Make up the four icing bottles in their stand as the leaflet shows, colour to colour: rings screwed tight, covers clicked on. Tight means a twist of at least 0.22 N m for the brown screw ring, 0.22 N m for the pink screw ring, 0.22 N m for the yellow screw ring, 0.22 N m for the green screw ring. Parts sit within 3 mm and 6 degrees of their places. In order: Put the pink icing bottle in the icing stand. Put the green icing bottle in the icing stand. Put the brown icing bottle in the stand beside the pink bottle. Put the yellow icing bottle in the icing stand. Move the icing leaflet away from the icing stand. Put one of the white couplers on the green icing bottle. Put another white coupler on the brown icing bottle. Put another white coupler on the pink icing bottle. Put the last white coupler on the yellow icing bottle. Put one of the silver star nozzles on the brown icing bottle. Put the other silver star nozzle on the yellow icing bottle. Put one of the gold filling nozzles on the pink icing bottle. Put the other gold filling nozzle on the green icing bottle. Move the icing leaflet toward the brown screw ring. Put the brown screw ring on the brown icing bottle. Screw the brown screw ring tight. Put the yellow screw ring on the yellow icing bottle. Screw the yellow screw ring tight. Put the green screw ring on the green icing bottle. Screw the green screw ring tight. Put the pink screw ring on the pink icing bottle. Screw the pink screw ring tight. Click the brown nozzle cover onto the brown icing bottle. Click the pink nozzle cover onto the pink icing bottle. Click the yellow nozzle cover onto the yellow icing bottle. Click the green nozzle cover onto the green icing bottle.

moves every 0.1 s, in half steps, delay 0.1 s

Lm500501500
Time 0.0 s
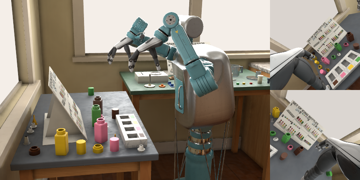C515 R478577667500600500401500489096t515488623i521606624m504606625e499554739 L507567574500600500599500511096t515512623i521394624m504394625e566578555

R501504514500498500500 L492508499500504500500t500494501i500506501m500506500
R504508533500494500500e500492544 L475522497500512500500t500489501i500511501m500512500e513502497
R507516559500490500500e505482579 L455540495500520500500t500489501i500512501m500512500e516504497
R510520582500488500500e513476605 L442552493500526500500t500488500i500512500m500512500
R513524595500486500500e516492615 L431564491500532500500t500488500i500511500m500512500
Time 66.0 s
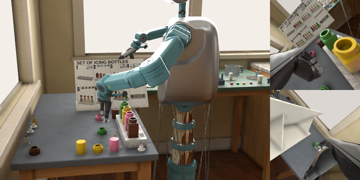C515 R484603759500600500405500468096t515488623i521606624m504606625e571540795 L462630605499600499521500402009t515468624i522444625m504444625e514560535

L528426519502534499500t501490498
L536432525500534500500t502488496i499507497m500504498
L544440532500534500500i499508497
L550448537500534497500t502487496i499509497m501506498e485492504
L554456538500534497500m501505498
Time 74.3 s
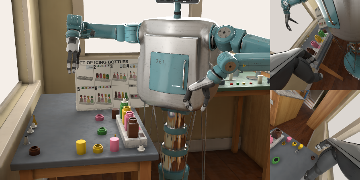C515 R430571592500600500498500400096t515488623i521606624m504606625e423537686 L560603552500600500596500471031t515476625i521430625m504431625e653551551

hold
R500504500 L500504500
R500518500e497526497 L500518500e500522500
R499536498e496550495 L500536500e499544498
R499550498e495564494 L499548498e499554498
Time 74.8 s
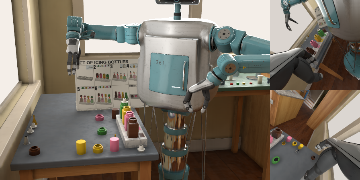C515 R430575591500600500499500400096t515488623i521606624m504606625e423542686 L560607552500600500596500471031t515476625i521430625m504431625e653556550

R499552498e497560497 L499552498e499550498
R501554502e499554498 L500552500e499548498
R501546502e499548498 L501546502e500544497
R500532500e496548495 L500534500e502538496
R500516500e496536495 L500516500e500524497
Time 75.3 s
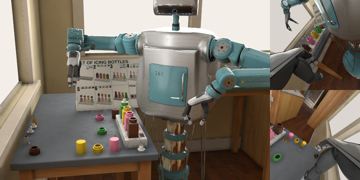C515 R430588591500600500498500400096t515488623i521606624m504606625e422557685 L560620552500600500596500471031t515476625i521430625m504431625e653568550

R501504502e499516496
R501498502
hold
hold
L479506496500496500500
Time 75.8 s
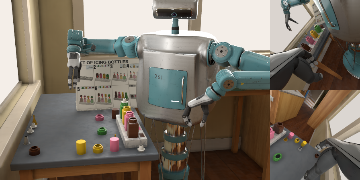C515 R430588591500600500498500400096t515488623i521606624m504606625e422559685 L560620552500600500596500471031t515476625i521430625m504431625e653569550

L455510495500490500500
L428512491500484500500
L412514486500480500500
L401516485500478500500
L396516486500476500500
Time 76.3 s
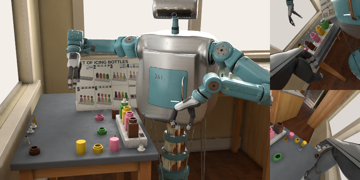C515 R430588591500600500498500400096t515488623i521606624m504606625e422559685 L541624549500600501599500485031t515476625i521430625m504431625e634591543

L393518486498476501500
L393520486498476501500
L398522485498476501500
L403526486498478501500
L419530489498480501500
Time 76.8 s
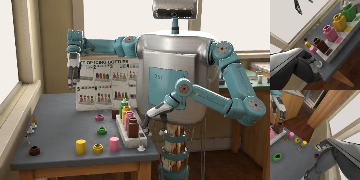C515 R430588591500600500498500400096t515488623i521606624m504606625e422559685 L513630545500600501600500507031t515476625i521430625m504431625e605604540

L438532491498484501500
L462532495500488500500
L483530495
L496518498498498501500
L500506500
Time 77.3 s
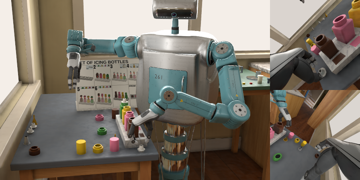C515 R430588591500600500499500400096t515488623i521606624m504606625e422559685 L503637544500600500599500516031t515476625i521430625m504431625e596608543

hold
hold
L502512499
L502522499
L500522500
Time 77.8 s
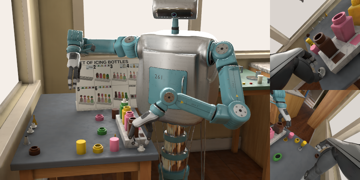C515 R430588591500600500499500400096t515488623i521606624m504606625e422559685 L503640544500600500599500516031t515476625i521430625m504431625e597609544

L500516500500498500500
L500510500
hold
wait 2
Lt500493500i500504500m500504500
L500502500
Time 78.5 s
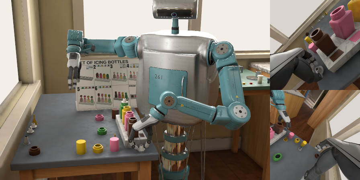C515 R430588591500600500499500400096t515488623i521606624m504606625e422559685 L503641544500600500599500517030t515476625i521431625m504431625e598609545

Li500504500m500504500
L500504500t500495500i500504500m500504500
Lt500495500i500504500m500504500
L498502501t500495500i500505500m500504500
L498502501t500495500i500505500m500504500
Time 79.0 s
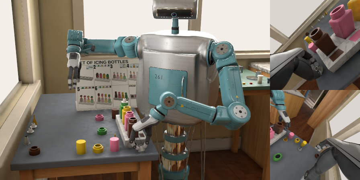C515 R430588591500600500499500400096t515488623i521606624m504606625e422559685 L503642544500600500599500517014t515467625i521437625m504438625e598610545

Lt500500499i500499500m500504501
Lt500500499m500504500
Li500499500m500505500
Li500501500m500501500
Lt501495499i500504499m501501499
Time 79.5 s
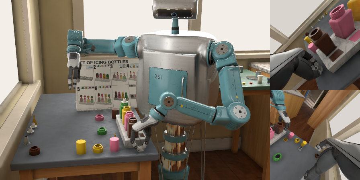C515 R430588591500600500499500400096t515488623i521606624m504606625e422559685 L503642544500600500599500517011t515467624i521437626m504443626e598610545

Lt501491498i500506498
Lm500502499
Lt501491498
Lm500503499
Li499506499
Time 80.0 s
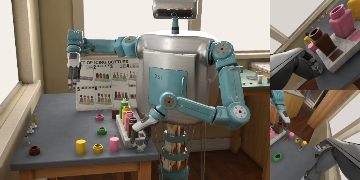C515 R430588591500600500499500400096t515488623i521606624m504606625e422559685 L503642544500600500599500517009t515464624i521438625m504443625e598610545

L500496500i499506498
L500478500
L500454500
L500428503
L497412505
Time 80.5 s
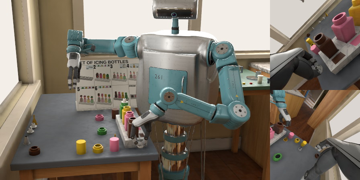C515 R430588591500600500499500400096t515488623i521606624m504606625e422559685 L503633544500600500599500517009t515464624i521438625m504443625e596607542

L493408513t500492497i500507498
L488412523i500506498
L485426533
L483438542
L478452552
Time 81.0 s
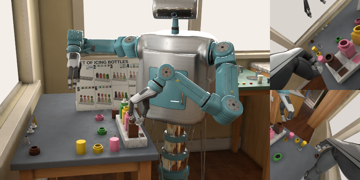C515 R430588591500600500498500400096t515488623i521606624m504606625e422559685 L500611551500600500599500517009t515464624i521439625m504443625e584600538

L474466554501502502500
L478490546
L485510533
L491518518
L497520505
